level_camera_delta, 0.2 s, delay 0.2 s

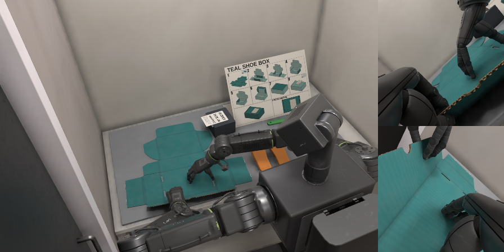R -51 1177 962, -2 100 0, -99 -2 -11, 81, tips 13 -11 103, 17 89 104, 4 89 105, -11 90 102, -23 88 86. L -143 1148 853, -10 88 47, 18 48 -86, 0, tips 13 -25 103, 17 -35 103, 4 -36 104, -10 -38 102, -24 -40 92. Base. Camera 1203, -6 67 74, 100 9 0

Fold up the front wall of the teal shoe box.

R534502528500509499500t500501500i500500500m499500500r500499500l500500500 L525502536499509499500t502474489i497516489m502513491r500500500l500500500 B500500540
